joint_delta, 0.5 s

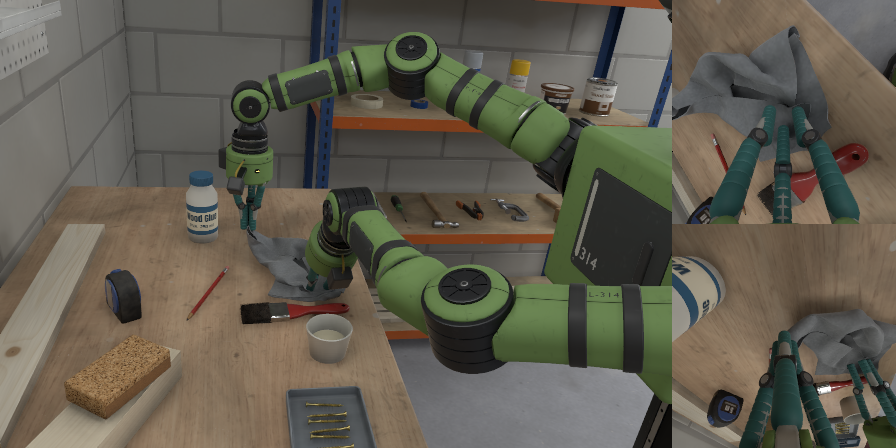R joints -61 133 32 62 126 -70 72, 540 -452 69, 1 0 -100, -96 -30 0, 4. L joints 72 -22 -84 58 -109 58 -32, 421 -322 20, 8 -55 -83, -92 29 -28, 23. Torso joints 713. Camera 558 530 538, -17 -89 -43, -99 15 7

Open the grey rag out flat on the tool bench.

R499500500499500500499502 L506501503508500503507502
